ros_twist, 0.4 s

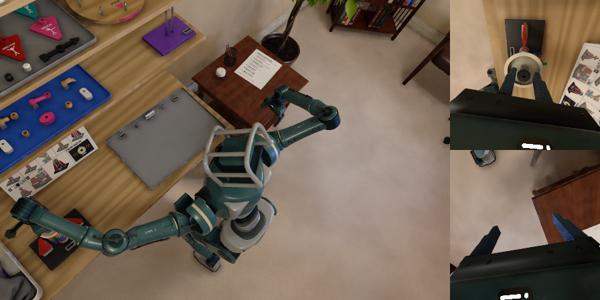R 169 -518 74, 0 0 -100, 99 -17 0, 110. L 423 625 235, 0 -1 -100, 98 -20 0, 35. Base. Camera -148 539 1553, 21 -43 -88, -74 -66 15

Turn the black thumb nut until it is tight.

right_twist: {linear: {x: 0.000, y: 0.000, z: 0.000}, angular: {x: 0.00, y: 0.00, z: 0.00}}
right_gripper: {position: 0.110}
left_twist: {linear: {x: 0.000, y: 0.000, z: -0.001}, angular: {x: 0.00, y: 0.00, z: 1.91}}
left_gripper: {position: 0.028}
cmd_vel: {linear: {x: 0.000, y: 0.000}, angular: {z: 0.000}}
